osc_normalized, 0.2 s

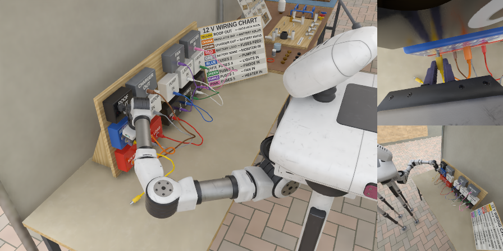R 823 -37 197, 40 -12 -91, 0 -99 14, 16. Base. Camera 116 751 1051, 39 -69 -61, -88 -46 -4

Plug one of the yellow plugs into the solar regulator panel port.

[0.022, 0.000, 0.001, 0.000, 0.000, 0.000, 0.99, 0.000, 0.000, 0.000]
